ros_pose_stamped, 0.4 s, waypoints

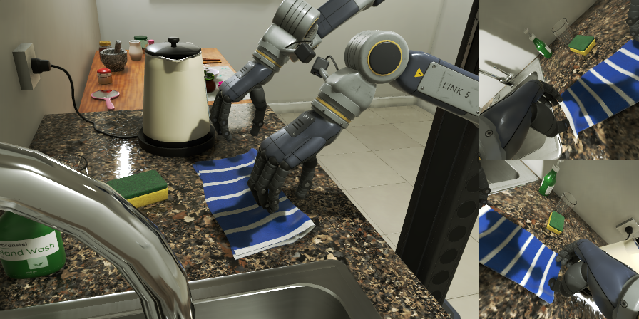R 558 113 88, -5 0 -100, 100 7 -5, 39, tips 15 20 124, 21 74 126, 4 74 125, -12 75 122, -28 76 109. L 546 332 80, -4 1 -100, -100 -2 4, 40, tips 15 -19 124, 21 -75 125, 4 -75 126, -12 -75 122, -28 -78 110. Camera 745 806 413, -23 -85 -48, -97 24 3
right_pose: {position: {x: 0.5579, y: 0.1134, z: 0.0880}, orientation: {x: -0.683, y: -0.730, z: 0.017, w: 0.017}}
right_gripper: {position: 0.0392}
right_thumb: {thumb_x: 0.0154, thumb_y: 0.0200, thumb_z: 0.1242}
right_index: {index_x: 0.0208, index_y: 0.0740, index_z: 0.1256}
right_middle: {middle_x: 0.0041, middle_y: 0.0744, middle_z: 0.1251}
right_ring: {ring_x: -0.0124, ring_y: 0.0745, ring_z: 0.1218}
right_little: {little_x: -0.0279, little_y: 0.0762, little_z: 0.1093}
left_pose: {position: {x: 0.5457, y: 0.3318, z: 0.0799}, orientation: {x: 0.716, y: -0.698, z: -0.019, w: 0.008}}
left_gripper: {position: 0.0401}
left_thumb: {thumb_x: 0.0148, thumb_y: -0.0195, thumb_z: 0.1242}
left_index: {index_x: 0.0207, index_y: -0.0746, index_z: 0.1252}
left_middle: {middle_x: 0.0041, middle_y: -0.0745, middle_z: 0.1255}
left_ring: {ring_x: -0.0123, ring_y: -0.0753, ring_z: 0.1222}
left_little: {little_x: -0.0277, little_y: -0.0776, little_z: 0.1095}

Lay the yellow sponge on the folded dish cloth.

right_pose: {position: {x: 0.5367, y: 0.0896, z: 0.1602}, orientation: {x: -0.695, y: -0.719, z: -0.008, w: -0.010}}
right_gripper: {position: 0.0960}
right_thumb: {thumb_x: 0.0154, thumb_y: -0.0121, thumb_z: 0.1233}
right_index: {index_x: 0.0208, index_y: 0.1036, index_z: 0.1248}
right_middle: {middle_x: 0.0041, middle_y: 0.1059, middle_z: 0.1252}
right_ring: {ring_x: -0.0124, ring_y: 0.1059, ring_z: 0.1220}
right_little: {little_x: -0.0282, little_y: 0.1044, little_z: 0.1018}
left_pose: {position: {x: 0.5759, y: 0.3096, z: 0.0876}, orientation: {x: 0.615, y: -0.787, z: -0.023, w: -0.053}}
left_gripper: {position: 0.0848}
left_thumb: {thumb_x: 0.0148, thumb_y: 0.0035, thumb_z: 0.1242}
left_index: {index_x: 0.0207, index_y: -0.0966, index_z: 0.1252}
left_middle: {middle_x: 0.0041, middle_y: -0.0965, middle_z: 0.1255}
left_ring: {ring_x: -0.0123, ring_y: -0.0975, ring_z: 0.1212}
left_little: {little_x: -0.0277, little_y: -0.0956, little_z: 0.1065}
